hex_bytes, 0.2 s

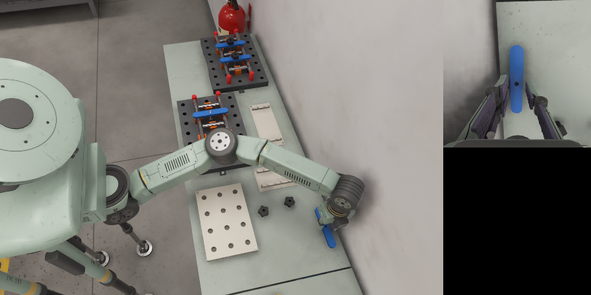R 338 970 337, 7 100 1, -98 7 -20, 30. Base. Camera 1006, 0 84 55, 100 0 0

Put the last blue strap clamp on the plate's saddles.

7FB7F5846800800800C08800800800
